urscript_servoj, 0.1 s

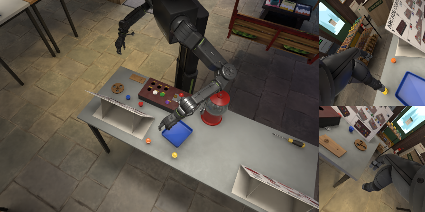R joints -25 50 -6 114 57 -43 -26, 346 -283 951, 0 0 -100, 77 64 0, 50, tips 13 8 105, 20 70 106, 5 71 105, -8 33 56, -18 33 50. L joints -51 45 50 110 73 -55 -19, 296 531 1068, 0 -1 -100, -100 0 0, 81, tips 13 8 104, 20 -88 105, 5 -89 105, -8 -34 55, -18 -33 50. Torso joints 940. Base. Camera 538 993 2090, -20 -50 -84, -93 37 0
servoj([-0.4356, 0.8766, -0.0971, 1.9936, 1.0016, -0.7558, -0.4494]) # right
rq_move(98) # right
set_thumb([0.013, 0.008, 0.105]) # right
set_index([0.020, 0.070, 0.106]) # right
set_middle([0.005, 0.071, 0.105]) # right
set_ring([-0.008, 0.033, 0.056]) # right
set_little([-0.018, 0.033, 0.050]) # right
servoj([-0.8833, 0.7798, 0.8679, 1.9218, 1.2770, -0.9616, -0.3374]) # left
rq_move(0) # left
set_thumb([0.013, 0.008, 0.104]) # left
set_index([0.020, -0.088, 0.105]) # left
set_middle([0.005, -0.089, 0.105]) # left
set_ring([-0.008, -0.034, 0.055]) # left
set_little([-0.018, -0.033, 0.050]) # left
set_torso([0.940])
set_base([0.000, 0.000, 0.0000])

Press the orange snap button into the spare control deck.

servoj([-0.4347, 0.8761, -0.0978, 1.9930, 1.0013, -0.7561, -0.4493]) # right
rq_move(99) # right
set_index([0.020, 0.070, 0.105]) # right
set_middle([0.005, 0.070, 0.105]) # right
set_ring([-0.009, 0.033, 0.056]) # right
servoj([-0.7691, 0.7754, 0.7336, 1.8622, 1.2109, -0.9232, -0.3503]) # left
rq_move(70) # left
set_thumb([0.013, -0.007, 0.104]) # left
set_index([0.020, -0.075, 0.105]) # left
set_middle([0.005, -0.076, 0.105]) # left
set_base([0.000, 0.000, -0.0004])
